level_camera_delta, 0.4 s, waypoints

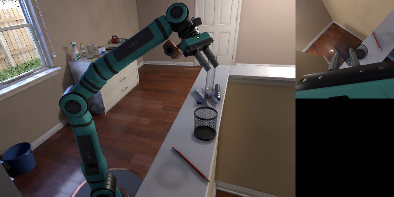R 200 235 643, 42 69 -60, -86 9 -50, 28. Camera 1605, -5 47 88, 99 11 0

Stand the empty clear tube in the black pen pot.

R480488436480489500490
